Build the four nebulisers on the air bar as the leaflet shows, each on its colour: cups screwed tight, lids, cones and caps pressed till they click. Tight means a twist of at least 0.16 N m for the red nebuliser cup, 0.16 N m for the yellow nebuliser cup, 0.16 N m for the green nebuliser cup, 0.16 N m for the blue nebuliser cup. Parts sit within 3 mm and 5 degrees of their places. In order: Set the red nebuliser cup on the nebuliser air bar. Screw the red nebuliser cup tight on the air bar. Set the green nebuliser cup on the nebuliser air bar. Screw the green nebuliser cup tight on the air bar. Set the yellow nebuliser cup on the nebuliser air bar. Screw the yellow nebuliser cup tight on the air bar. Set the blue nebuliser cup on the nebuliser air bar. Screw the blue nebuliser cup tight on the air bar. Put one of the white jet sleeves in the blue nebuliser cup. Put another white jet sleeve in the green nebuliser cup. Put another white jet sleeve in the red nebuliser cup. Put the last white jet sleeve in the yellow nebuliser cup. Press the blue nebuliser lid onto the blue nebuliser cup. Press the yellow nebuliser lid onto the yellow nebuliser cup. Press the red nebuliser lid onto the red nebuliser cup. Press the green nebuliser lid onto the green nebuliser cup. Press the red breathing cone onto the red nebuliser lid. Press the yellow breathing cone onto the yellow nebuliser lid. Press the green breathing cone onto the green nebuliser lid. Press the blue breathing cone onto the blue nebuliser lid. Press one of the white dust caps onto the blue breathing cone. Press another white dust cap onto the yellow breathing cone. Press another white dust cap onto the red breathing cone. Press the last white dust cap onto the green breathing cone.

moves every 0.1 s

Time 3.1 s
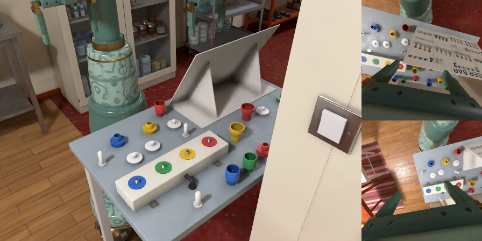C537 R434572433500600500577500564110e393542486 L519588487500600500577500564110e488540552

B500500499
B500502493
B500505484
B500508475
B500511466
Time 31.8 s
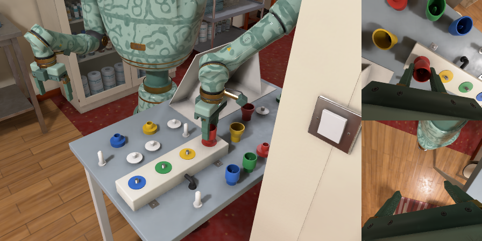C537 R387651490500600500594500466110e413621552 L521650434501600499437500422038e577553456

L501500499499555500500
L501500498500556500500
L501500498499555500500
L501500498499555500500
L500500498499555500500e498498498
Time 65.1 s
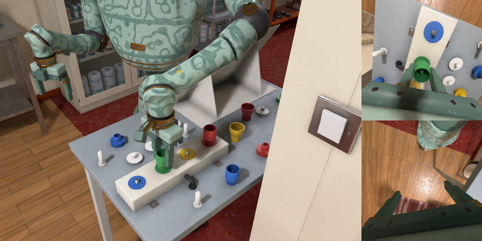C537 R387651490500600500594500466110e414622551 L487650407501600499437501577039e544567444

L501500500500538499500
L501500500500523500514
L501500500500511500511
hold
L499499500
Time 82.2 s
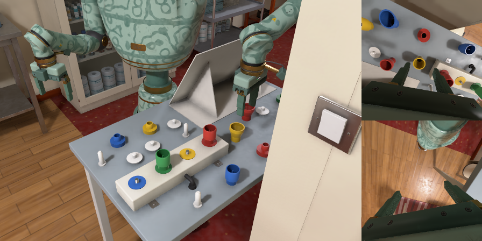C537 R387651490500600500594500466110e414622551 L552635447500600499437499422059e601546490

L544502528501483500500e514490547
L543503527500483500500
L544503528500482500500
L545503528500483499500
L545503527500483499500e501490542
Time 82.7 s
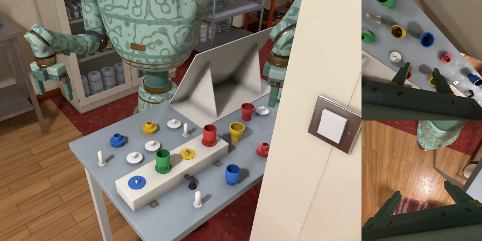C537 R387651490500600500594500466110e414622551 L576637463500600500466500406059e606539515

L543503527500483500500e498493537
L541504526500483500500e497493532
L537505523500485499500e497494526
Re502500499 L530506518500488500500e497498517
L520508512500492500500e498502508
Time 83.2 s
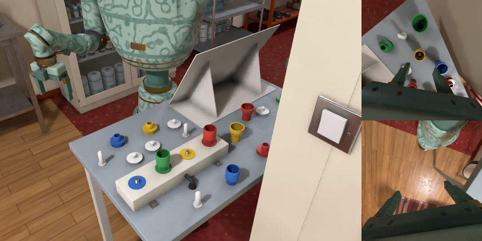C537 R387651490500600500594500466110e413621552 L597640476500600499494499400059e604536531

L509511506
L502510501
L500506500
L500503500
hold
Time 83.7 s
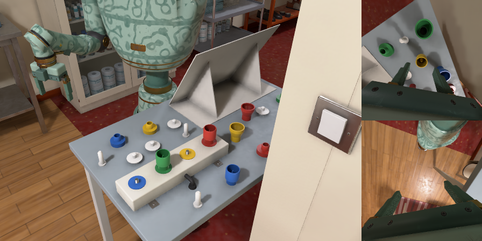C537 R387651490500600500594500466110e415622551 L599644477500600500497500400059e604538530

L500501500
hold
hold
hold
L498506500
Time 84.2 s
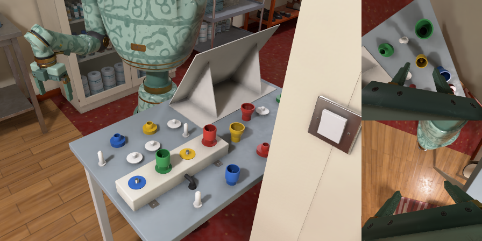C537 R387651490500600500594500466110e415622551 L599645477500600500497500400059e604538530

L497514500501500500500
L498520500
L499523500
L500524500
L500524501e501508476
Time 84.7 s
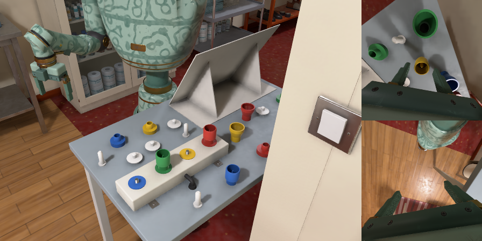C537 R387651490500600500594500466110e415622551 L598657477500600500497500400059e606543521

Re497498502 L500520501e501503477
L500514501e500502481
L500508500e500499487
L500504501e499500490
L500501500
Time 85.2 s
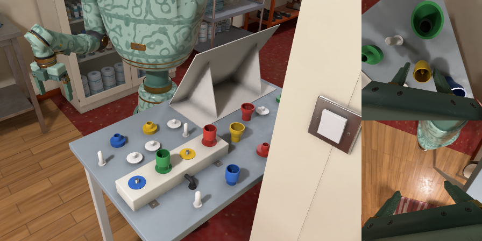C537 R387651490500600500594500466110e414622551 L598663477500600500497500400059e606544512

hold
hold
L500500501500500500470
hold
hold
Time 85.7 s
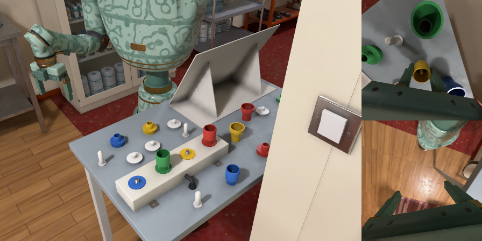C537 R387651490500600500594500466110e414622551 L598663477500600500497500400040e606544512

hold
L500499500
L500494500
L500487500e500492505
L500480500e500486509
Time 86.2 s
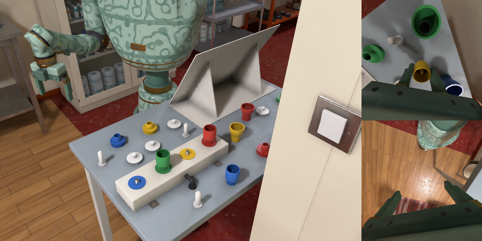C537 R387651490500600500594500466110e414622551 L598659477500600500497500400040e606542513

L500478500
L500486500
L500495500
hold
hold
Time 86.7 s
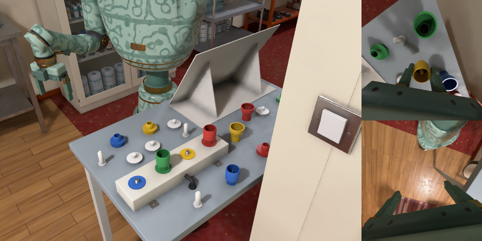C537 R387651490500600500594500466110e414622551 L598654477500600500497501400040e606538517

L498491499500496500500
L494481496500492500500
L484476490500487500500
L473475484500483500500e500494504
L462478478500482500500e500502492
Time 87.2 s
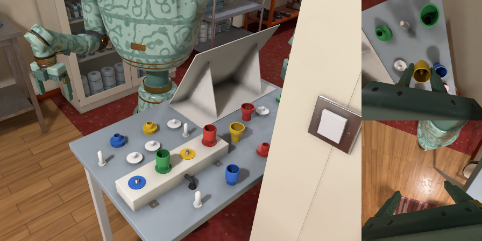C537 R387651490500600500594500466110e414622551 L590643472501600500519500402040e605535520

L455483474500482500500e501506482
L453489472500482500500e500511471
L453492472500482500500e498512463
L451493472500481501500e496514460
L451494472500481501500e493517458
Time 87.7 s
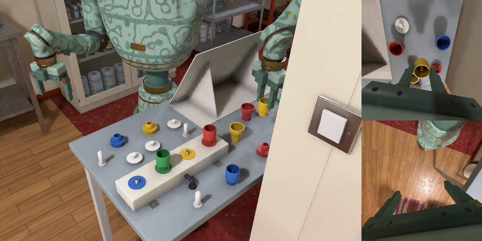C537 R387651490500600500594500466110e414622551 L564638457501600500551499414039e605540504

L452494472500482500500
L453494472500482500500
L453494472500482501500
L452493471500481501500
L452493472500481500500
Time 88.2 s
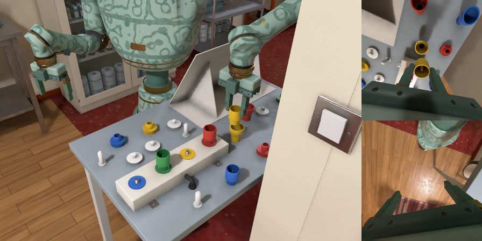C537 R387651490500600500594500466110e414622551 L538634441501600500577500437039e596549479

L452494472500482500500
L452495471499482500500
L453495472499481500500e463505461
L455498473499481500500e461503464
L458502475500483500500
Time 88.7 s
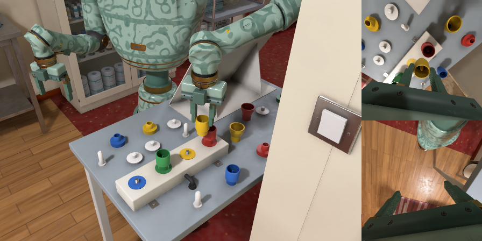C537 R387651490500600500594500466110e414622551 L513633425501600500594499467039e577553456

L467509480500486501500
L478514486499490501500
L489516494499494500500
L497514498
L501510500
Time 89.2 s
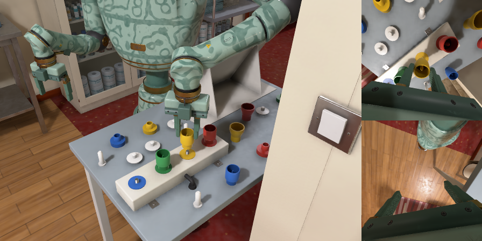C537 R387651490500600500594500466110e414622551 L504640420501600500598499480039e565558449

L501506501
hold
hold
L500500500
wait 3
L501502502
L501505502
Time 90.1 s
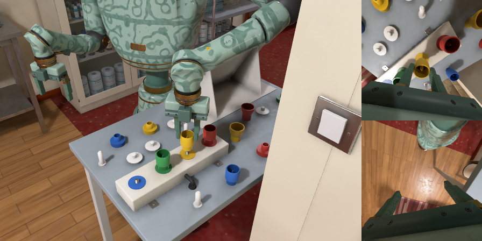C537 R387651490500600500594500466110e414622551 L504641420501600499598499480039e565559449

L501506501
L500506500
L500506500
L500506501
L500505501
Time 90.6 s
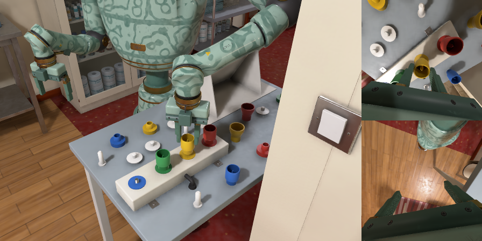C537 R387651490500600500594500466110e414622551 L504645420501600499598499480039e565561449

L500504501
L500502501
L500502500
hold
hold
L501502500500514501500
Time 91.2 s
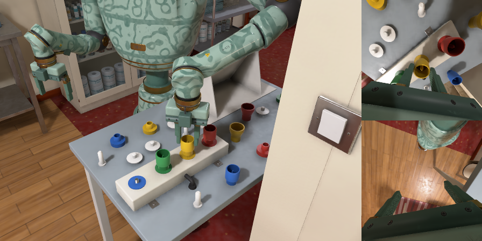C537 R387651490500600500594500466110e414622551 L504645420501600499598499480039e564561449

L501502501500529501500
L501502500500540500500
L501502500500549500500
L501502500500553500500
L501502500500552500500
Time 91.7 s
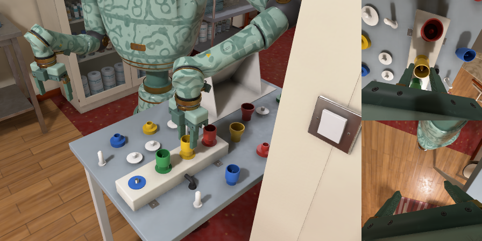C537 R387651490500600500594500466110e414622551 L504646420500600499556499417039e565562450

L501502500500552500500e499500500
L501502500500553500500
L501502500500554500500
L501502499500553499500
L501502499500553499500
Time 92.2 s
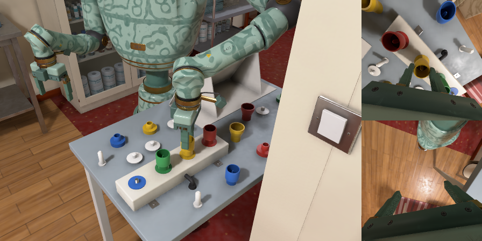C537 R387651490500600500594500466110e414621552 L504646420500600499462500407039e565563450

L500502499499553500500
L500502499499553500500
L500502499500553500500
L500502499500553500500e499500499
L500502500499553500500
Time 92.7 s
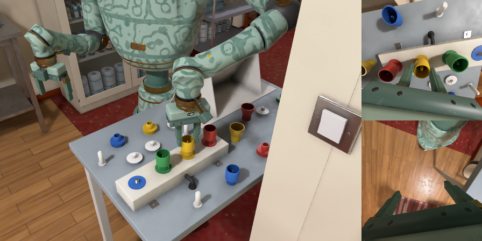C537 R387651490500600500594500466110e414622551 L504646420500600500402500480039e565564451

L500502500499553500500
L500502500500553500500
L500502500500553500500
L500502500500553500500
L500502500500553500500
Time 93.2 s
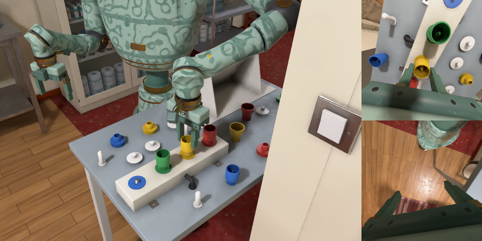C537 R387651490500600500594500466110e414622551 L504646420500600499430501571039e566565451

L500502500500550500500
L500502500500537500500
L500502500500522500514e499499499
L500502500500511500510
hold
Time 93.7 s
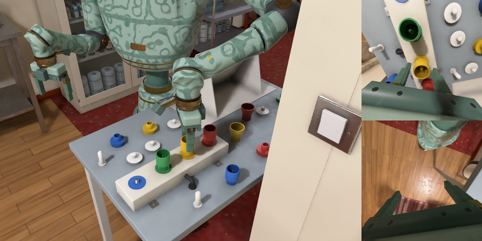C537 R387651490500600500594500466110e414622551 L504646420501600499481501598049e565565451

hold
L500499501500498500500
L500499501500486500500
L500499500500471500500
L500499500500458500500
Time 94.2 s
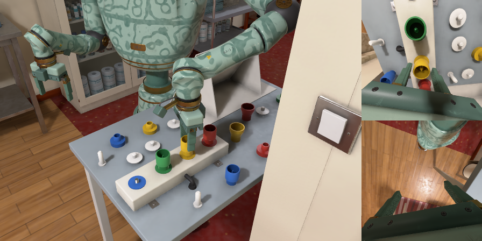C537 R387651490500600500594500466110e414622551 L504646421500600499461501592049e565565451

L500499500500450500500
L500499500500446500500
L501499500500446500500
L501499500500446500500
L500499500500445500500e499495498
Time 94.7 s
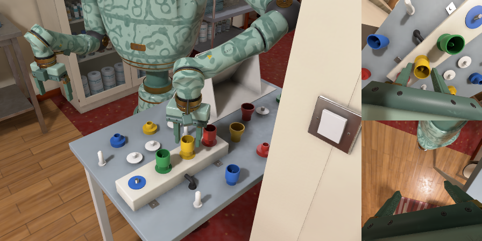C537 R387651490500600500594500466110e414622551 L504646420500600499401500517049e566565451

L500499501500446500500
L500500501500446499500
L500500500500446500500
L500500500500445500500
L500499501500446500500
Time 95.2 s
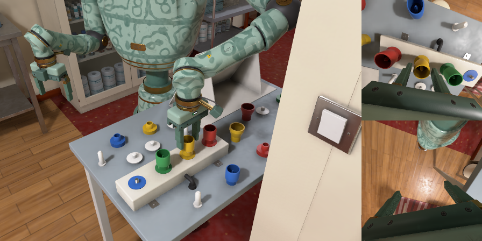C537 R387651490500600500594500466110e414622551 L504646420500600499435500424049e565563451

L500499501500446500500
L500500500500445500500
L500500500500445500500e498496498
L500500500500446500500
L500499500500446500500
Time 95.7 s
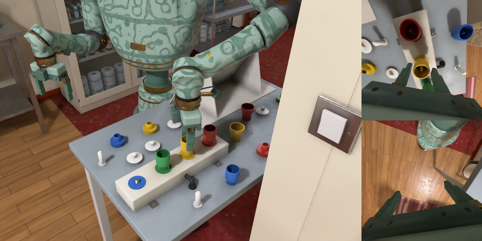C537 R387651490500600500594500466110e413621552 L504646420501600499531499405049e565562450

L500500501500446500500
L500500501500446500500
L500499501500445501500
L500499500500445501500
L500500500500446500500e499496498
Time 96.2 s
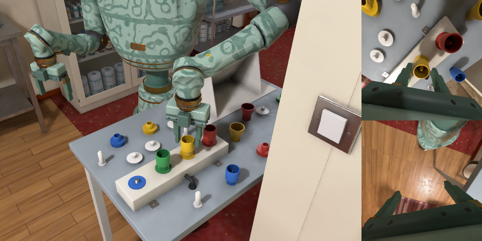C537 R387651490500600500594500466110e413621552 L505646420500600499597499478049e565562450

L500500500500446500500
L499499500500445500500
L500499501500445500500
L500500501500446500500
L500500500500449501500
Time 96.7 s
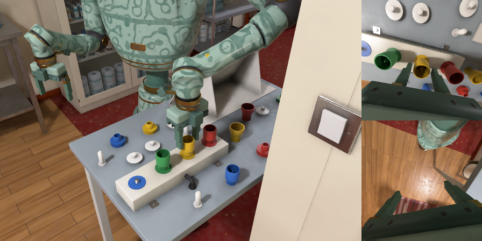C537 R387651490500600500594500466110e414622551 L504646420501600499570500572049e564561449

L500500500500460501500
L500500500500473500500
L500499501500487500500
hold
hold
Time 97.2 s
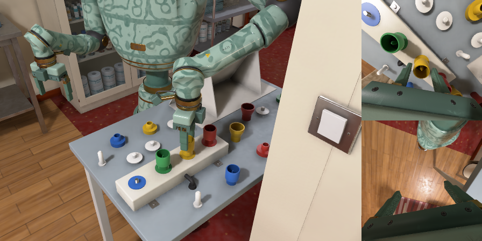C537 R387651490500600500594500466110e414622551 L504646421500600499533501595049e565560449

L500500500500500500480
hold
hold
hold
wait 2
L500500501500515500500e499497499
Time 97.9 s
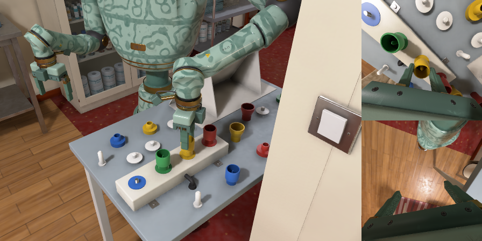C537 R387651490500600500594500466110e414622551 L504646420500600499532501595039e564560449

L501500501500531500500
L501501501500543500500
L501501501500551500500
L501501501500554500500
L501501501500555500500
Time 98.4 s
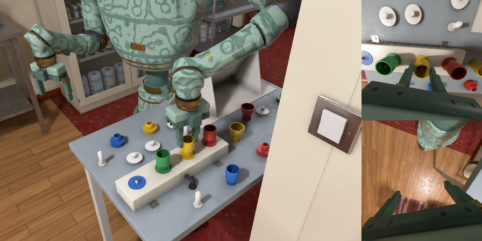C537 R387651490500600500594500466110e414622551 L504646420500600499591500542039e565561449

L501501501500555500500
L501501501500554500500
L501501501500554500500
L501501501500555500500e500500500
L501501501500555500500
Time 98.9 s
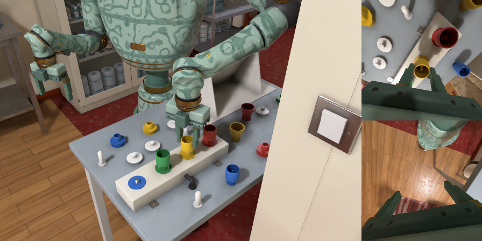C537 R387651490500600500594500466110e414622551 L504646420500600499582499443039e565562450

L501501501500554500500
L501501501500555500500
L501501501500555500500
L501501500500555500500
L501501500500555500500
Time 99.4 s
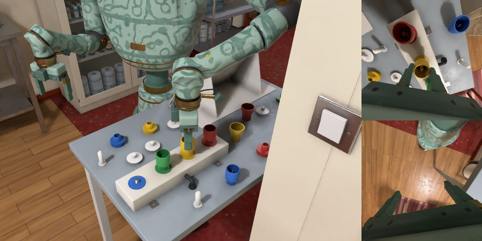C537 R387651490500600500594500466110e414622551 L504646420501600499493500400039e565563450

L501500500500555500500e501499500
L501500500500555500500
L501500500500554500500
L501500500500555500500
L501500500500555500500
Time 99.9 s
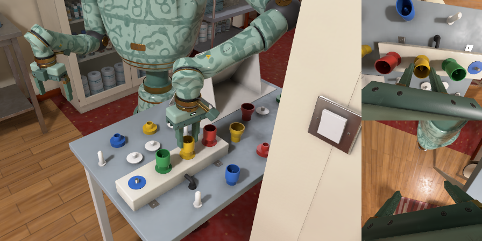C537 R387651490500600500594500466110e414622551 L504646420501600499411500455039e565564451

L501500500500554500500
L501500500500555500500
L501500500500555500500e500499500
L501500500500554500500
L501500500500555500500
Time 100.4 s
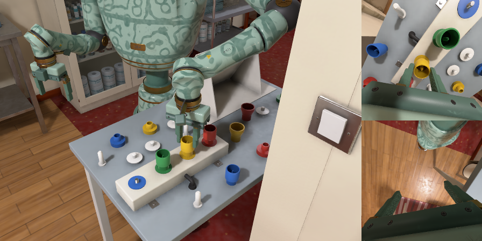C537 R387651490500600500594500466110e414622551 L504646420501600499415501553039e565564451

L501500500500555500500
L501500500500553500500
L501500500500538500500
L501500500500522500514
L501500500500511500510
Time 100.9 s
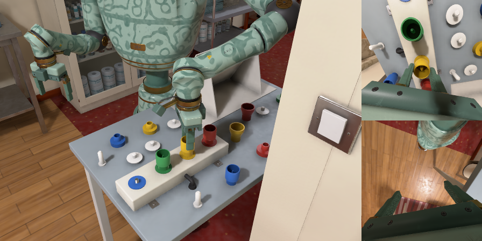C537 R387651490500600500594500466110e414622551 L504646420500600499478501598049e566565452

hold
hold
L499500501500497500500
L500500501500485500500
L500500500500471500500
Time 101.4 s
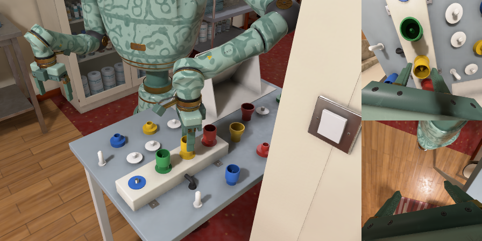C537 R387651490500600500594500466110e414622551 L505646421500600499473501596049e566566452

L500499500500458500500e499496498
L500499500500450500500
L500499501500447500500
L500499501500445500500
L500500500500445500500
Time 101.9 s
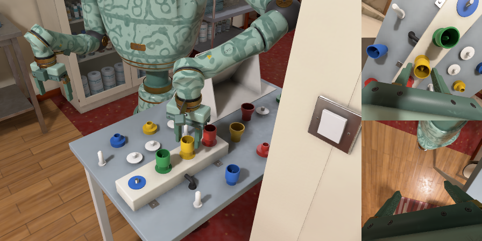C537 R387651490500600500594500466110e414622551 L505646421500600499407501537049e566564451

L500500500500446500500
L500500501500446500500
L500499501500445500500e499496498
L500499500500446500500
L500499500500446500500
